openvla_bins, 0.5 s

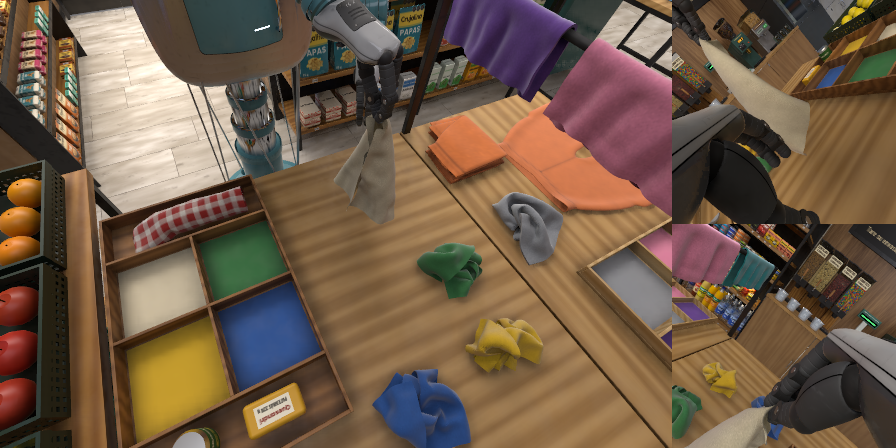R 67 -165 432, 24 67 70, 55 50 -67, 0, tips 11 41 124, 21 47 125, 4 52 126. L 60 -263 721, -4 76 65, -1 -65 76, 60, tips 15 -9 124, 21 -84 125, 4 -84 125. Base. Camera 1379, 4 -53 -85

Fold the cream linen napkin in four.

148 139 127 119 98 76 0 128 128 128 128 128 128 128 128 128 128 128 128 128 128 128 159 128 128 128 128 128 128 128 128 128 128 128 128
